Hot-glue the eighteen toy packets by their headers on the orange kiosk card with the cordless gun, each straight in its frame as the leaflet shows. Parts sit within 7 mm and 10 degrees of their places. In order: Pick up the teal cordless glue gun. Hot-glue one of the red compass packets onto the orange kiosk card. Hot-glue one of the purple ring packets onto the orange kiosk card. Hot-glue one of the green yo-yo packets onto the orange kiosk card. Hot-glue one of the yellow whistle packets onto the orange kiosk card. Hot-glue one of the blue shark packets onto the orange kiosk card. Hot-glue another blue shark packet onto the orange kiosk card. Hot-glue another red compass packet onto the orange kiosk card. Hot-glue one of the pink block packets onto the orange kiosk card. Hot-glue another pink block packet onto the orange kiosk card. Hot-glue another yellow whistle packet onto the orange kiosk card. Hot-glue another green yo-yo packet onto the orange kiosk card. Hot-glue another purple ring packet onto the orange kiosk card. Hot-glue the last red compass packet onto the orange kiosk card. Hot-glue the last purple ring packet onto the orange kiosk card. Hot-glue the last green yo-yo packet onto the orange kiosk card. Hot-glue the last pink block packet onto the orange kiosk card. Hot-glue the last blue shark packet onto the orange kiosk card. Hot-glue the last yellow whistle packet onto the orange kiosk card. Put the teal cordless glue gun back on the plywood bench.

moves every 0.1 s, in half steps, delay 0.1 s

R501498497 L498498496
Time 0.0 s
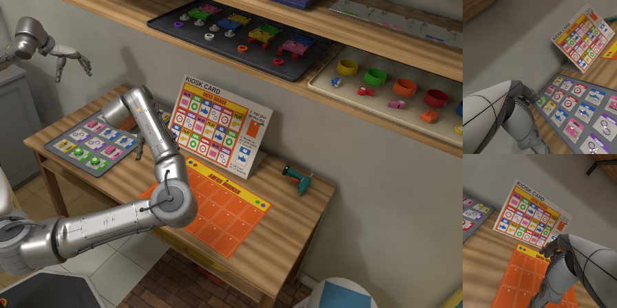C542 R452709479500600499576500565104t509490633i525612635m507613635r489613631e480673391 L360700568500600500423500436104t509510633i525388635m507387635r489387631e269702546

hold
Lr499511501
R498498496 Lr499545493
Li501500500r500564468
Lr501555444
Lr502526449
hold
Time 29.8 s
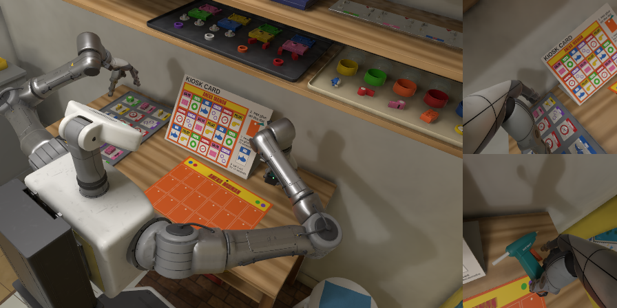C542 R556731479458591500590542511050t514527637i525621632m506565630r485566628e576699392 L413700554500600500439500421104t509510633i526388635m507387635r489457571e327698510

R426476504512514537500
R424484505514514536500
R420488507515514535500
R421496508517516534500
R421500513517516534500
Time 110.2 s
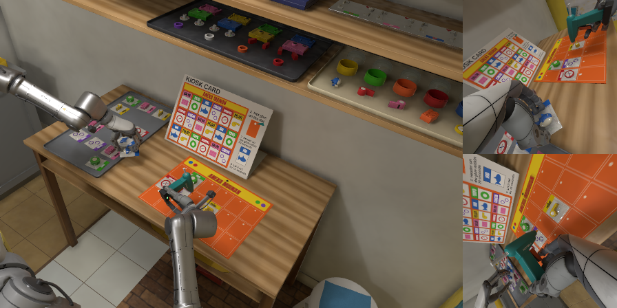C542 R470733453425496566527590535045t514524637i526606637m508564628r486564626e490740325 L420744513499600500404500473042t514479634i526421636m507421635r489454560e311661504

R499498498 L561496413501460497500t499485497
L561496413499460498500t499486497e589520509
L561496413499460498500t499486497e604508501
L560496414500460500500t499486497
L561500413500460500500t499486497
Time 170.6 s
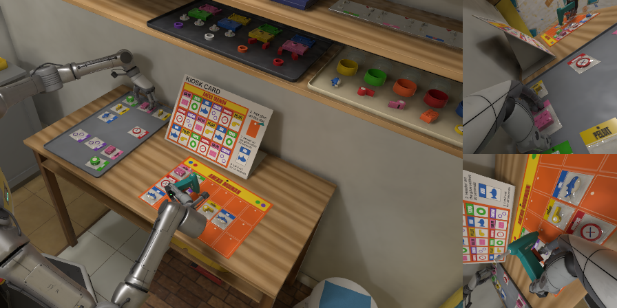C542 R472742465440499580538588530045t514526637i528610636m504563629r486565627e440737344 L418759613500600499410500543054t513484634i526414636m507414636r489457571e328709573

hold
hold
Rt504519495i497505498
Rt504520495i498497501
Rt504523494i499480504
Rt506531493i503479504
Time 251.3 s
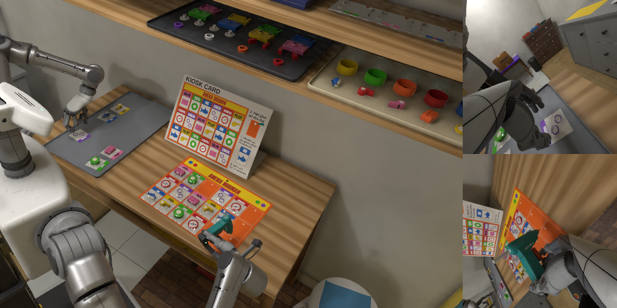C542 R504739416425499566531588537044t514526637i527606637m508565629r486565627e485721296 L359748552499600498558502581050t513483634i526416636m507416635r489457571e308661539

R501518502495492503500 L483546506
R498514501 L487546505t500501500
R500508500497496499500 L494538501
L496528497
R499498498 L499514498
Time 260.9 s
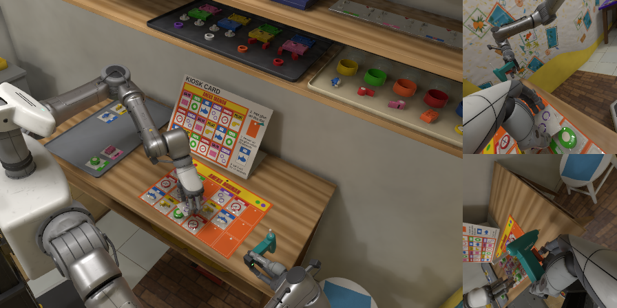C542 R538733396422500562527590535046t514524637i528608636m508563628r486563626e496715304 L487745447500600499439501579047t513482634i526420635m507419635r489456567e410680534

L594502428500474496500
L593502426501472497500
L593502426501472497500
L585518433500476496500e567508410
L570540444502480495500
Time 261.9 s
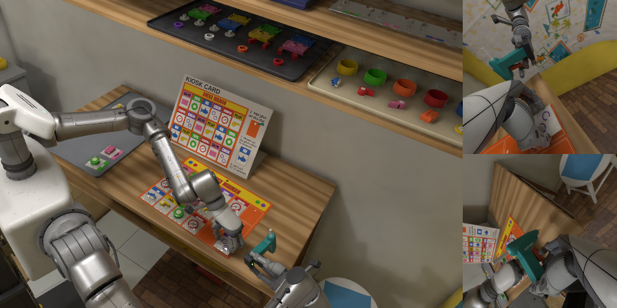C542 R538732396422500563527590535046t514524637i528608636m508563628r486563626e496715304 L519758422501600499418502557047t513482634i526420635m507419635r489456567e437693502

L497498499
hold
L496502502
L497504504500502500500
L497506504
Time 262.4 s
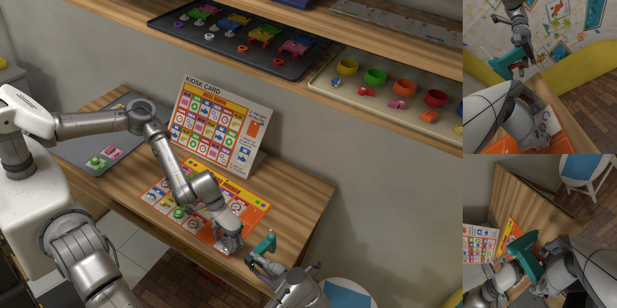C542 R538732396422499563527590535046t514524637i528608636m508563628r486563626e496715303 L519759422502600499418502557047t513482634i526420635m507419635r489456567e437694502

L496506502
L496506500
L496506500
L496504502
hold
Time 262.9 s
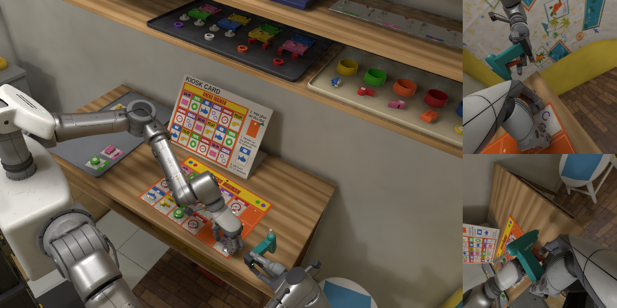C542 R538732396422499563527590535046t514524637i528608636m508563628r486563626e496715303 L518760423502600499418502557047t513482634i526420635m507419635r489456567e437695502

hold
Lt501498500i499501500
Lt500499500i500501500m500501500
L496502500t500501500i500499500m500499500
hold
L495500503t500502500i500499500m500498500
L495496503t500503500i500499500
L495482503t499506500i500496500m500496500
L495464503t499506500i500495500m500496500
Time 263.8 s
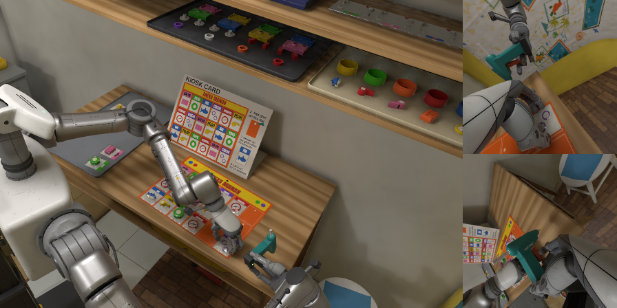C542 R538732396422499563527590535046t514524637i528608636m508563628r486563626e496715303 L518760423502600499418502557049t513483634i526418635m507417636r489456567e437695502

L492440506500502500500t500502500m500496500r500501502
R495496503 L481426516500506500500t500499500r500501503e490444521
R485496519 L457434540500514500500i499499500r500501503e472442548
R472496537 L432454561500522500500r500500502
R459498556 L417478575501526502500
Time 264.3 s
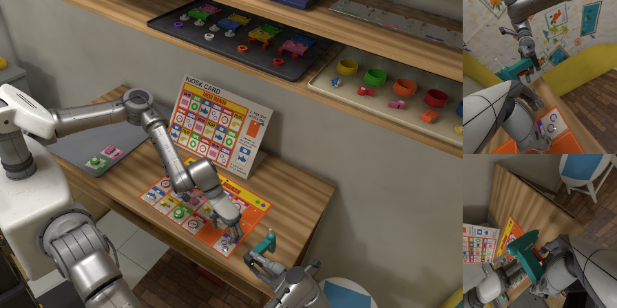C542 R537732397422499563527590535046t514524637i528608636m508563628r486563626e496715304 L514747427502600499421502561058t512486634i526413635m507412636r489457570e434684508

R454500568 L411492576501528502500r500500501
R452498574 L410498575499530503500
R453496575 L410496575499530503500
R449496577 L409496573499530503500e424476563
R448498578 L407498574501530502500e425484556
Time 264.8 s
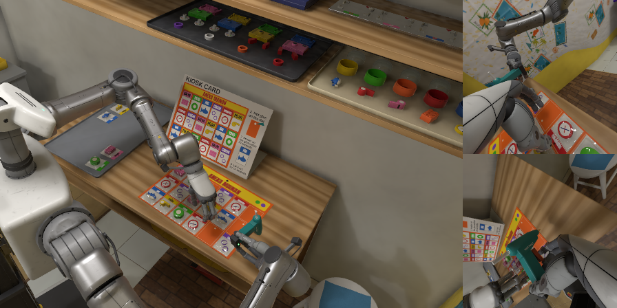C542 R527733414422500562527590535046t514524637i528608636m508563628r486563626e498718307 L493744446502600499438503578057t513486634i525413635m507412636r489457571e416680529

R448502575 L405500575502530504500e420490554
R454508568 L405500573502530504500
R467522546 L405500568500530504500
R484532522 L406500563500530504500
R494526505 L405502561501530502500
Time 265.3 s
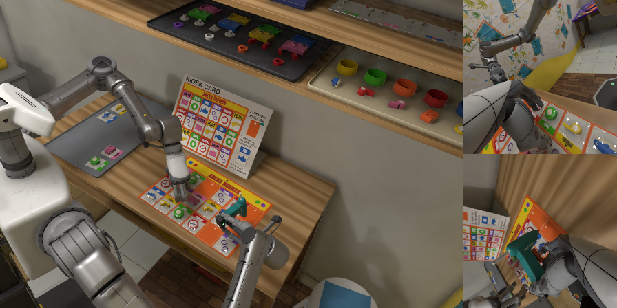C542 R516735431422499562527590535046t514524637i528608636m508563628r486563626e501723314 L470744464502600499460502592057t513486634i525413635m507412636r489457571e395677543

L405504559501530502500e422506528
L403502560502530504500e422502524
L403500560500530504500e422498519
L400502559500530504500e419500516
L399502558501530502500e419498512
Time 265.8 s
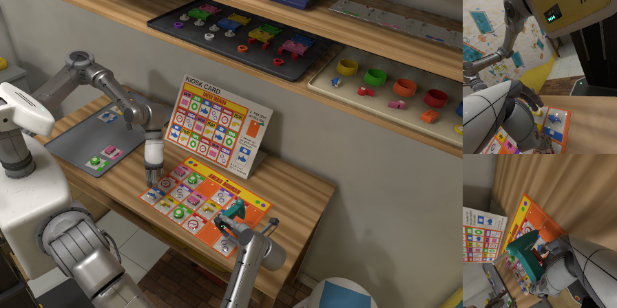C542 R515739432422499563527590535046t514524637i528608636m508563628r486563626e500725314 L447744480501600499485501599057t513486634i525413635m507412636r489457571e373678551

L396502557501530502500e412492508
L396502555501530502500
L397500554502530504500
R498496501 L400500555502528504500
L396500552500528504500
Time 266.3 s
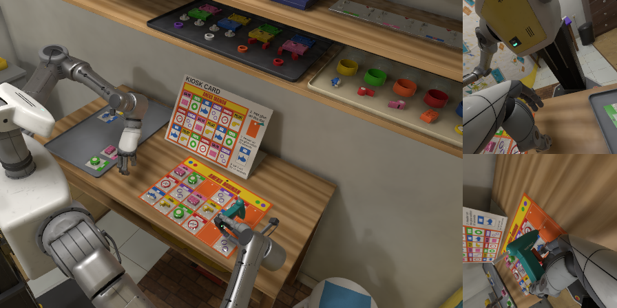C542 R515738432422499563527590535046t514524637i528608636m508563628r486563626e500725314 L422744494502600499511500599057t513486634i525413635m507412636r489457571e349676553

L393500550500530504500e419480487
L394500547501530502500e421474481
L401504543501528502500
L423516534502520504500
L447526524502514504500
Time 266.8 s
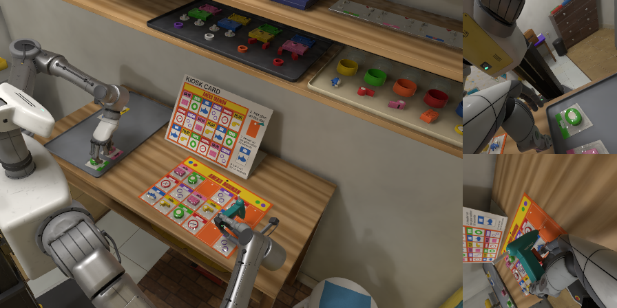C542 R515738432422499563527590535046t514524637i528608636m508563628r486563626e501725314 L396745507501600499535500594057t513486634i525413635m507412636r489457571e327671549

L472522512
hold
hold
hold
R496508497 L488514504
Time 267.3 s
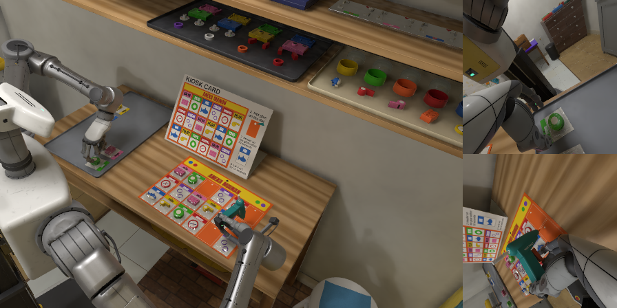C542 R515739432422500563527590535046t514524637i528608636m508563628r486563626e501725314 L389749511500600500541500591057t513486634i525413635m507412636r489457571e323672548

R495518498503500501500 L480528505500502500500
R496522500 L478538505
R497516499 L485538501
R497508499 L491534500
L496526500
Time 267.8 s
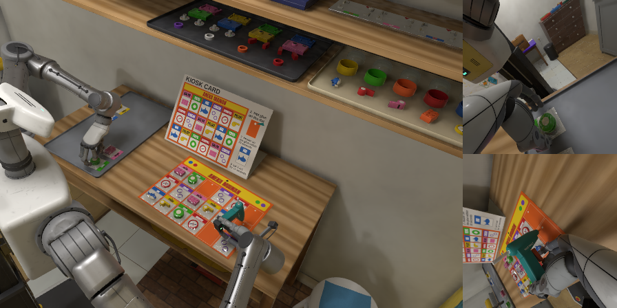C542 R515743432422498563527590536046t514524637i528608636m508563628r486563626e499727315 L386756511500600500542500591057t513486634i525413635m507412636r489457571e321674548

R497498499 L497514499
hold
hold
hold
Rt505529493i498498500
Rt507538489i498483502
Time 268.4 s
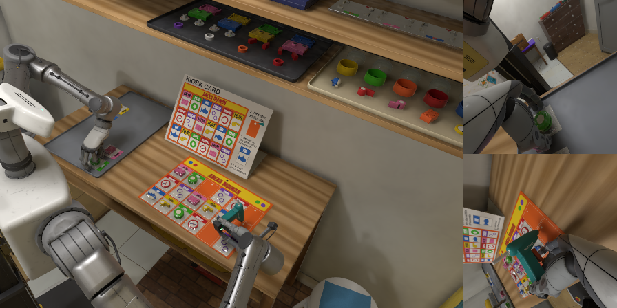C542 R515743432422498563527590536046t514524637i528608636m508563628r486563626e499727315 L386759511500600500542500591057t513486634i525413635m507412636r489457571e322676548

Rt508541489i502479503
Ri503479502
Ri501481500
Ri498480498
Ri498480498
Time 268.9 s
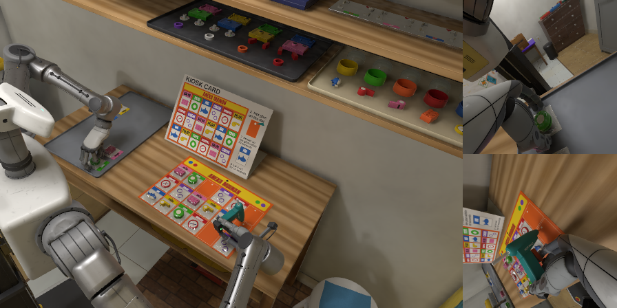C542 R515743432422498563527590536035t514523637i529586639m508563628r486563626e499727315 L386759511500600500542500591057t513486634i525413635m507412636r489457571e322676548

Ri498480497
Ri497481496
hold
Rt505527493
Rt506533492
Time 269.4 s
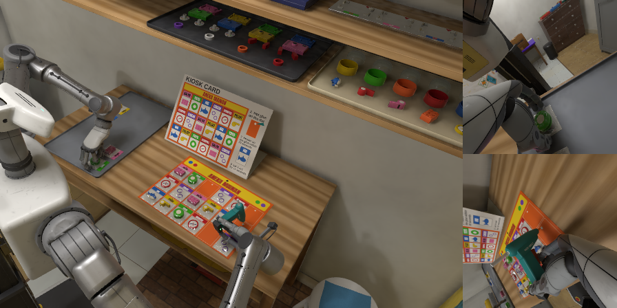C542 R515743432422498563527590536030t514522637i528574638m508562628r486563626e499727315 L386759512500600500542500591057t513486634i525413635m507412636r489457571e322676548

Rt508540489i497486497 Lt500498500i500502500m500502500
Rt508544488i498490498 Lt501495500i500505500m500506500
Ri498491498 L497500499t501492500i500508500
Lt501495500i500505500m500506500
L497496499t501496500i500505500m500506500
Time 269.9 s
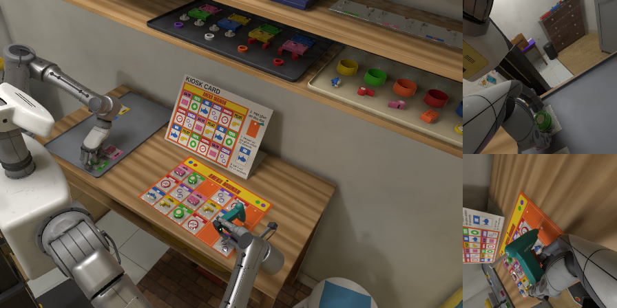C542 R515743432422498563527590536029t513520637i528571638m508560627r487561625e499727315 L386759512500600500542500591049t513482634i525417635m507417636r489457571e321676548

L497486499t500497499i500501499m500502499
L497474499t501491498i500504499m499504498r500499498
L497456499t501484497i499505499m499505498r500500497
L497442499t501485498i499506500r500500497
L499440498t501486498i499507499m500507498r500500497
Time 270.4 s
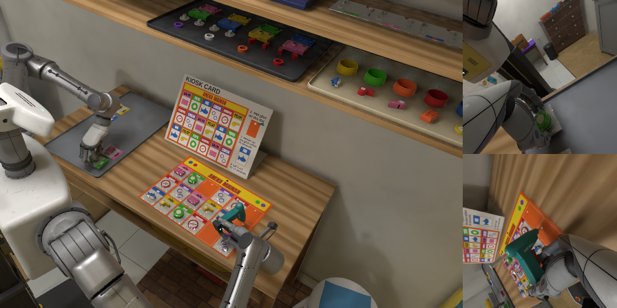C542 R515743432422498563527590536029t513520637i527571637m508560627r487561625e499728315 L385754512500600500542500591045t514480634i526419635m507419635r489456569e320674547

L498450496t501486498i500508499r500500497
L499470498t500487498m500508498r500500497
Lt500486498r500500497
Lt500486498r500499497
Lt500486498i499507499r500499497
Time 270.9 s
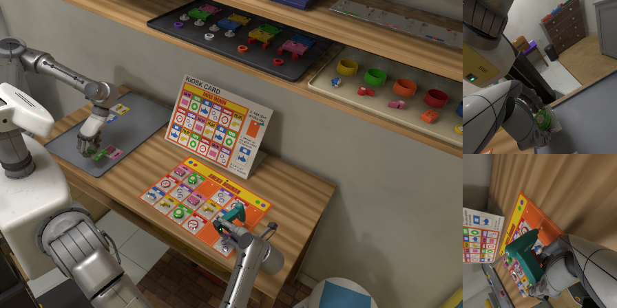C542 R515743432422498563527590536029t513520637i527571637m508560627r487561625e499728315 L385744511500600500542500591045t514480634i526419635m507419635r489456565e318669546

Rt505528495i501508501 Lt500485498m500507499r500499497
Rt508541489i501519501 Lt500485498r500499498
Rt508543489i501520501 Lt500485497
Ri499521499 Lt500486497r500498499
Rt508543488i500520497 Lt500486497
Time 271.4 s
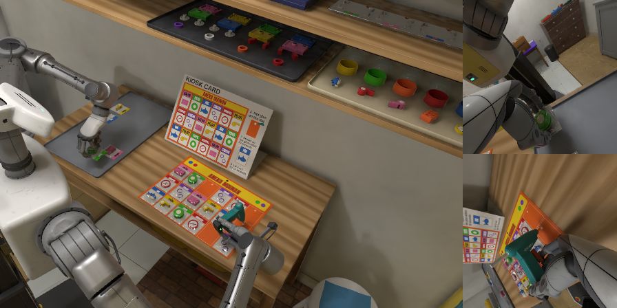C542 R515743432422498563527590536037t514522637i528588639m508561628r486562626e499727315 L385744511500600500542500591045t514480634i526419635m507419636r489455561e318669546

Rt508543487i501512499 Lt500486498
Rt508544486 Lt500486498
Ri502499501 Lt500486498
Ri501502499m498485491 Lt500486498
Lt500486498
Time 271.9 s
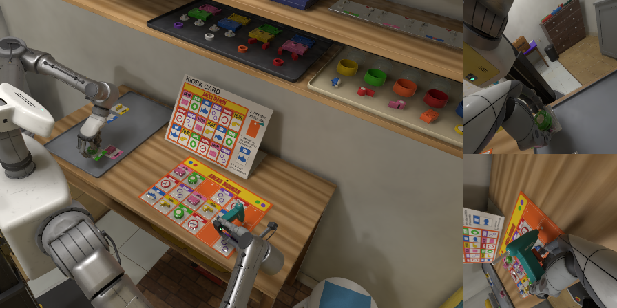C542 R515743432422498563527590536045t514523637i529605637m508563628r486563626e499727315 L385744511500600500542500591045t514480634i526419635m507419636r489453560e318669546

Lt500486498
Lt500486497
Lt500486497
R497494499 L501498497t500486497
R497476499 L514498488500496500500t500486498
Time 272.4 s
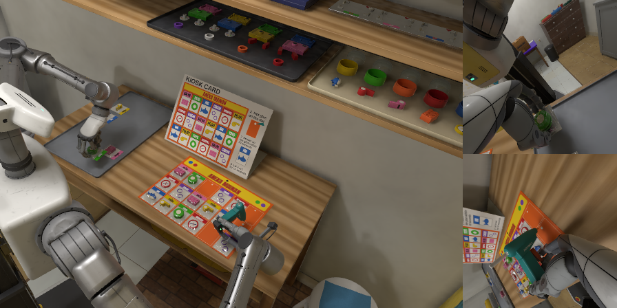C542 R515743432422498563527590536044t514523637i530603637m510563628r487563626e499727315 L385744511500600500542500591045t514480634i526419635m507419636r489453560e318669546

R499456494 L532498475500490500500t500486498e531504513
R504446473 L554498460500484500500t500486498e550506520
R509452446 L570498447500478500500t500486498
R513472424e478474457 L581496439499474498500t500486498
R516488416e471484456 L588496435499472498500t500486498
